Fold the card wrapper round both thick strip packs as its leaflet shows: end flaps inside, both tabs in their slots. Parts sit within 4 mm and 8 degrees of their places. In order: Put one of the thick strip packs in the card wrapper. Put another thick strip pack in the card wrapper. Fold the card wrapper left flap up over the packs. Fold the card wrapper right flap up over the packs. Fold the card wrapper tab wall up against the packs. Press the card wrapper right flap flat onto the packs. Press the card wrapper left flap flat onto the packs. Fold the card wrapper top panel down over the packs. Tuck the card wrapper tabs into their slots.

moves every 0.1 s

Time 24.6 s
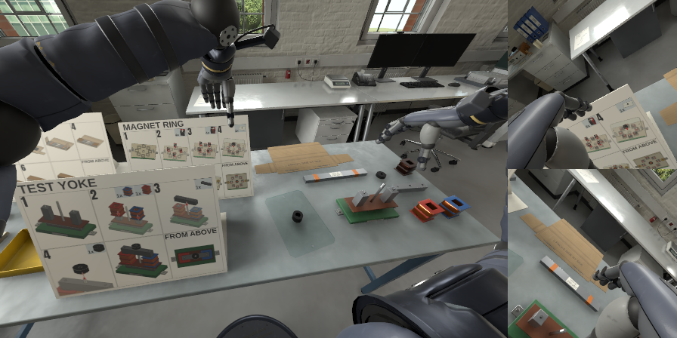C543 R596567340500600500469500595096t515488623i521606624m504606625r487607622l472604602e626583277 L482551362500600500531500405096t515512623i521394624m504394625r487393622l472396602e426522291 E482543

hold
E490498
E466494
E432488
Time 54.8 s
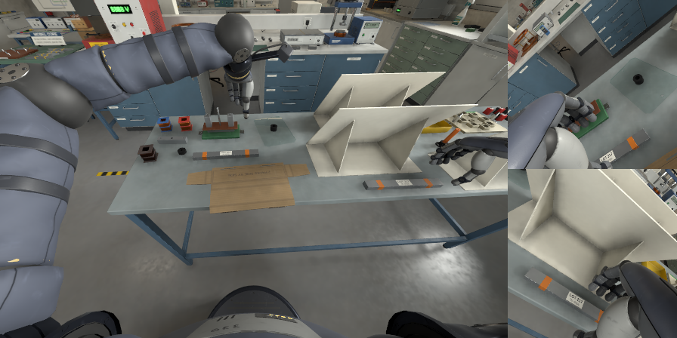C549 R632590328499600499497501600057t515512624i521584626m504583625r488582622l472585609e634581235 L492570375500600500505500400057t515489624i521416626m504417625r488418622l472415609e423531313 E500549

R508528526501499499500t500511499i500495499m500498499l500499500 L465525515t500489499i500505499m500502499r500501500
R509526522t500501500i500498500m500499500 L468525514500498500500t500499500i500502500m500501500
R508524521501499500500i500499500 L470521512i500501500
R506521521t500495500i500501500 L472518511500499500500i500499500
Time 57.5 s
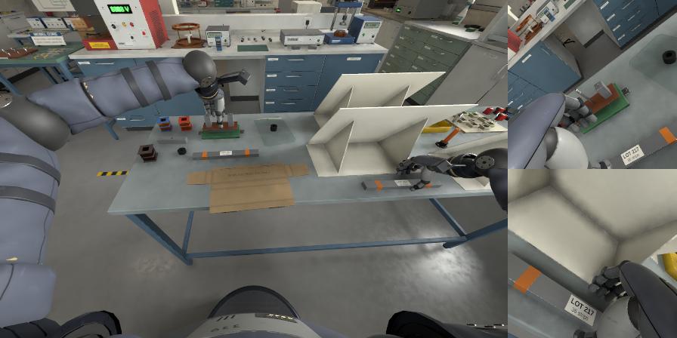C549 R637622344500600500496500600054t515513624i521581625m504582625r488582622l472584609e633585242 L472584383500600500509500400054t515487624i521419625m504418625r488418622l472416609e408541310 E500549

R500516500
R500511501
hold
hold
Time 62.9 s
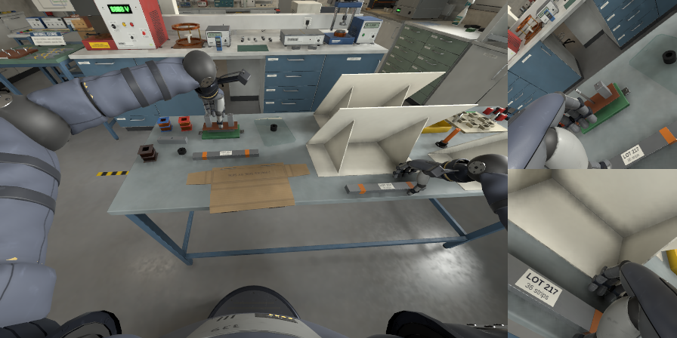C549 R637626344500600500495500600061t515508625i521583626m504585625r487583622l473584609e632587242 L472584383500600500509500400054t515487624i521419625m504418625r488418622l472416609e408541310 E500549

Rt500502500
hold
hold
R493499496
R485498493
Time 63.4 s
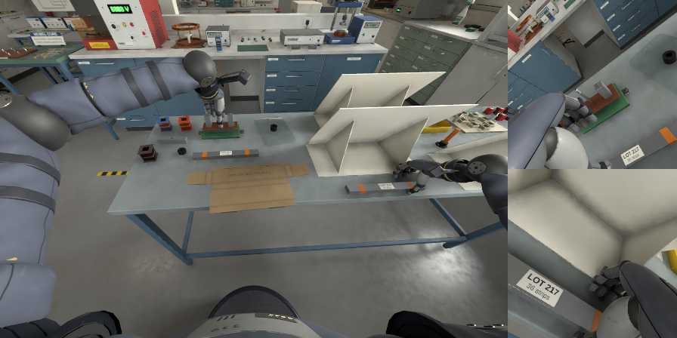C549 R636626343500600500496500600058t515510625i521583626m504584625r487584622l473586609e632587241 L472584383500600500509500400054t515487624i521419625m504418625r488418622l472416609e408541310 E500549

R480498492
R477500493500499500500
R475501495
R475501496
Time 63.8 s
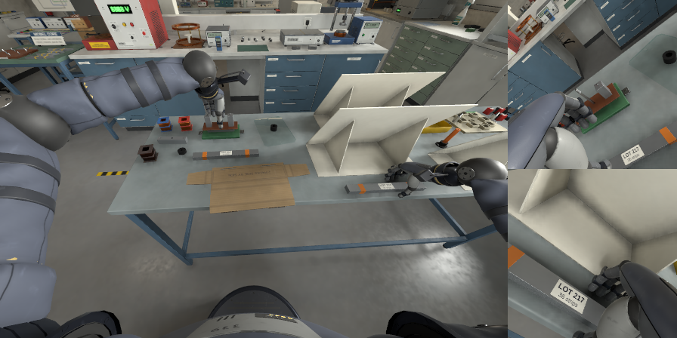C549 R626625340500600500495500600058t515510625i521583626m504584625r487584622l473586609e631588238 L472584383500600500509500400054t515487624i521419625m504418625r488418622l472416609e409541310 E500549

R478501497
R482500498
R489499499
hold
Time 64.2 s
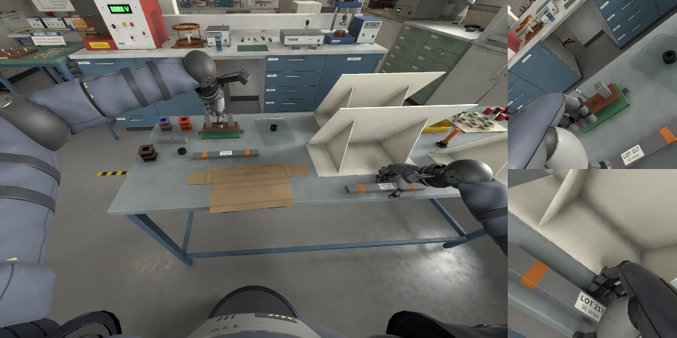C549 R619626339500600500495500600058t515510625i521583626m504584625r487584622l473586609e631589237 L472584383500600500509500400054t515487624i521419625m504418625r488418622l472416609e409541310 E500549

hold
hold
Rt500505500i500495500m500495500r500495500l500494500
hold
Ri500495500m500495500r500495500
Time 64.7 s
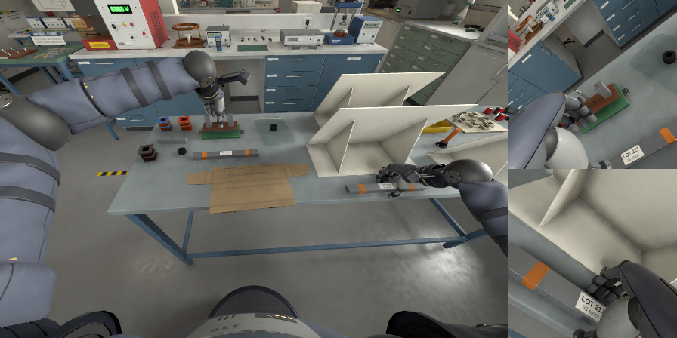C549 R619626339500600500495500600051t515513625i521579626m504580625r487580622l473581609e631589237 L472584383500600500509500400054t515487624i521419625m504418625r488418622l472416609e409541310 E500549

Rt500504500i500495500m500495500r500495500l499495500
Rt500504500i500495500m500495500r500494500l500494500
Rt500504500i500495500m500495500r500494500
Rt500504500i500494500m500495500r500494500l500494500
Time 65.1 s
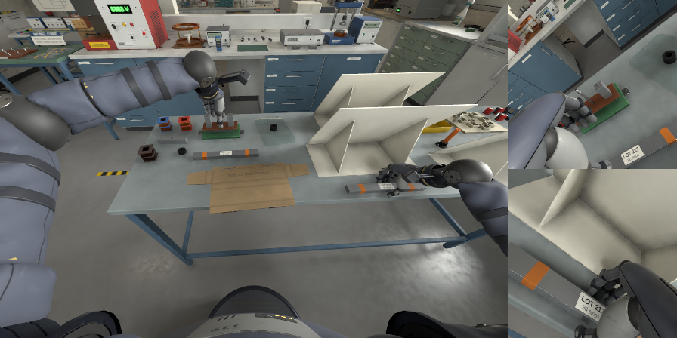C549 R619626339500600500495500600042t515517625i521574626m504575625r487575622l473575609e631589237 L472584383500600500509500400054t515487624i521419625m504418625r488418622l472416609e408541310 E500549

Rt500505500i500494500m500495500r500494500l500495500
Rt500505500i500494500m500495500r500494500l500495500
Rt500505500i500494500m500495500r500494500l500495500
Rt500505500i500499500m499495500r500499499l500495500
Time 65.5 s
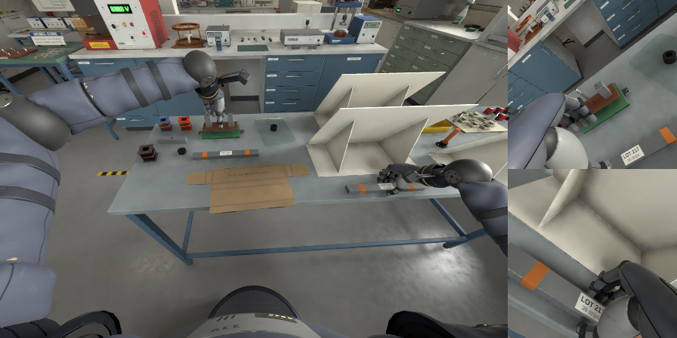C549 R619626339500600500495500600031t515523625i521569626m505569625r487568622l473569609e631589237 L472584383500600500509500400054t515487624i521419625m504418625r488418622l472416609e408541310 E500549

Rt500505500m499500500l500495500
Rt500502500m500501500l500495500
Rt501511497i499490498m500496499r500498500l500497500
Rt502521493i499483495m501491497r500497499
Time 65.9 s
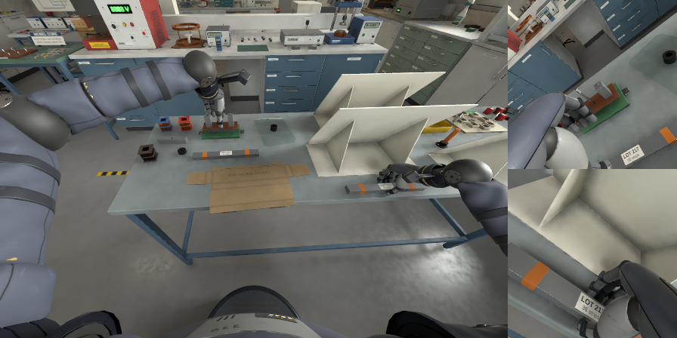C549 R619626339500600500495500600027t515527625i521568626m504569626r487569622l473563609e631589237 L472584383500600500509500400054t515487624i521419625m504418625r488418622l472416609e408541310 E500549

Rt503529489i499479494m500488496r501495499
R500500499r501495499
Rt502529489
Ri499480493
Rr500495499
hold
R500499499
R500497499
R499494499
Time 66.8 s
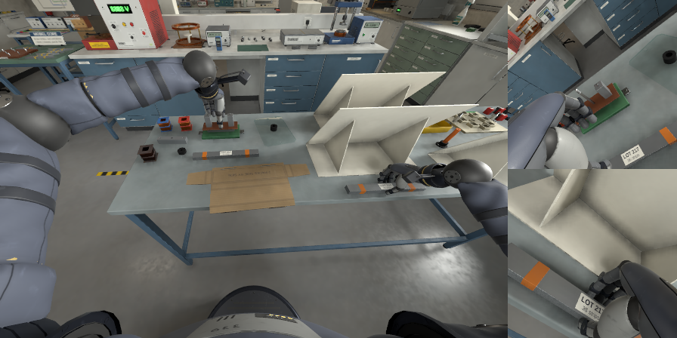C549 R619626339500600500494500600024t515528624i521567626m503567625r487567622l473562609e631589237 L472584383500600500509500400054t515487624i521419625m504418625r488418622l472416609e408541310 E500549

R498490500
R497486501
R498484501
R498485500
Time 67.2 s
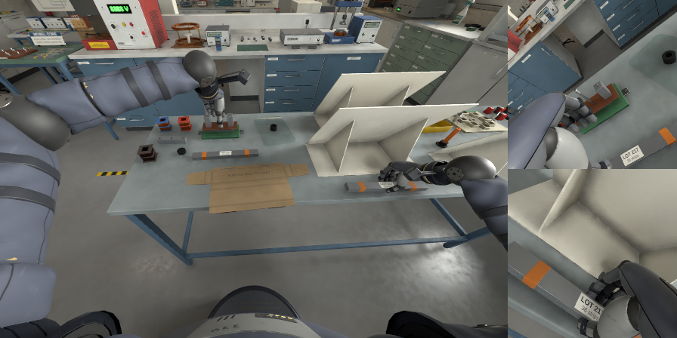C549 R618623339500600499495501600024t516527624i520566626m503566625r487566622l473562609e631588237 L472584383500600499509499400054t515487624i521419625m504418625r488418622l472416609e408541309 E500549

R498484500
R499487500
hold
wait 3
R498495499
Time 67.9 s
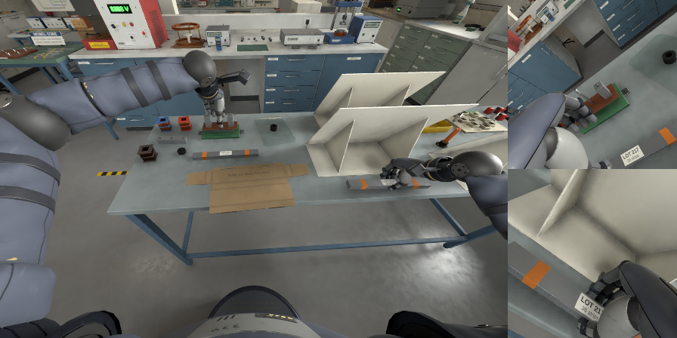C549 R617620339500600500495500600024t516527624i520566626m503566625r487566622l473562609e632586238 L472584383500600499509499400054t515487624i521419625m504418625r488418622l472416609e408541309 E500549

hold
R498495498
hold
R499495499t500530488
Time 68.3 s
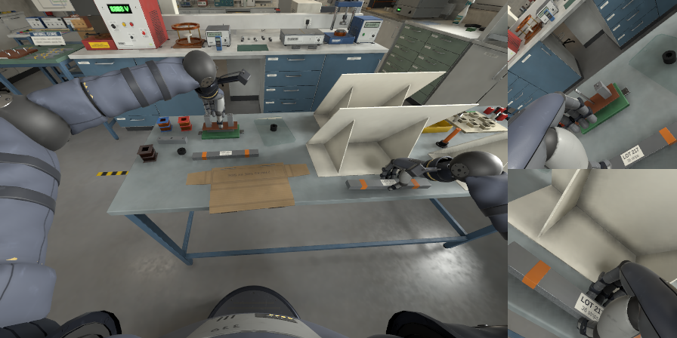C549 R617620339500600500495500600024t516527624i520566626m503566625r487566622l473562609e632586238 L472584383500600499509499400054t515487624i521419625m504418625r488418622l472416609e408541309 E500549

hold
R495494499
R488492499
R481490499
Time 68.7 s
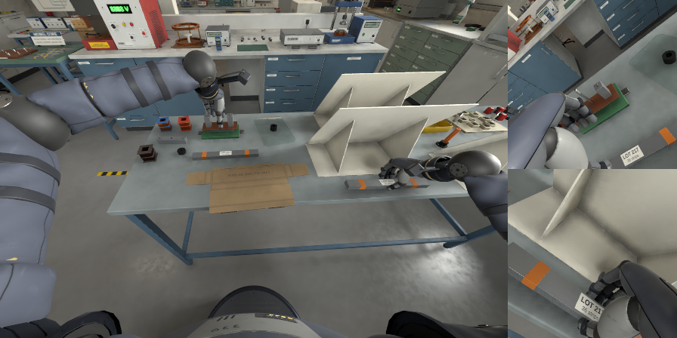C549 R615619339500600500495500600024t515527624i520566626m503567625r487566622l473562609e632586238 L472584383500600499509499400054t515487624i521419625m504418625r488418622l472416609e408541309 E500549

R478488498
R476488498
R474487499
R470489499
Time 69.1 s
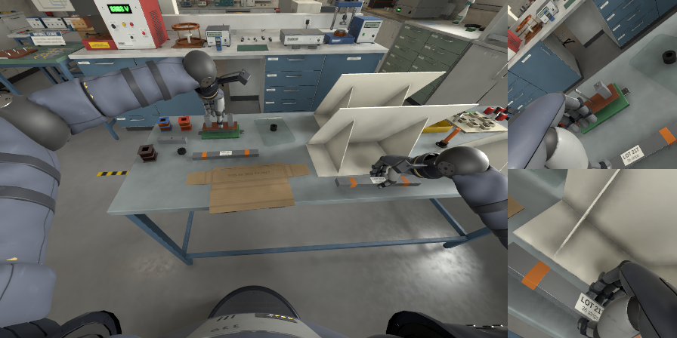C549 R604615339500600500495500600024t515527624i520566626m503567625r487566622l473562609e632586241 L472584383500600499509500400054t515487624i521419625m504418625r488418622l472416609e408541309 E500549

R468491500500499500500
R466493500
R464493499
R463494499
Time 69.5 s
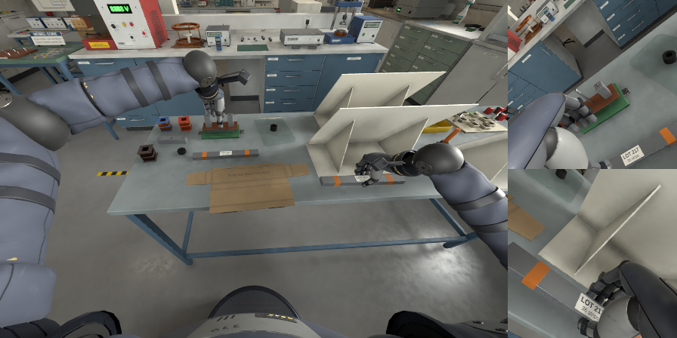C549 R592614339500600500494500600024t515527624i520566626m503567625r487566622l473562609e629589248 L472584383500600499509500400054t515487624i521419625m504418625r488418622l472416609e408541309 E500549

R463495501
R462495503500499501500
R461494503
R460494502
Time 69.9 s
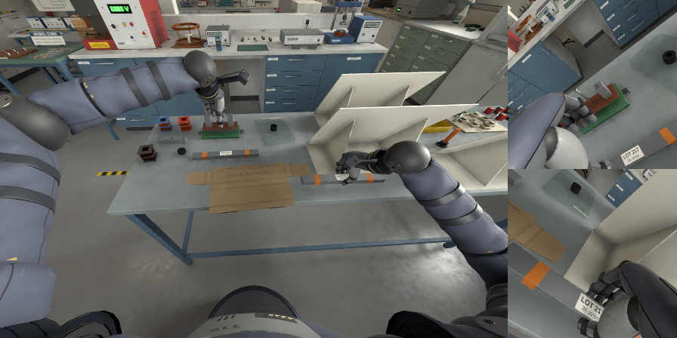C549 R573613340499600499493501600024t515527624i520566626m503567625r487566622l473562609e623596259 L472584383500600499509500400054t515487624i521419625m504418625r488418622l472416609e408541309 E500549

R459493501501499500500
R458493501
R457495502
R457498504500499500500
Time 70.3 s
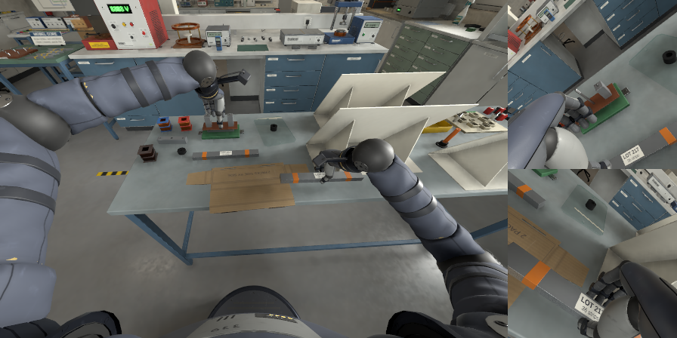C549 R557612341499600500492500600024t515527624i520566626m503567625r487566622l473562609e612602272 L472584383500600499509500400054t515487624i521419625m504418625r488418622l472416609e408541309 E500549

R459498505
R460498504t500529488m501490496
R461499504
R462499504500499500500
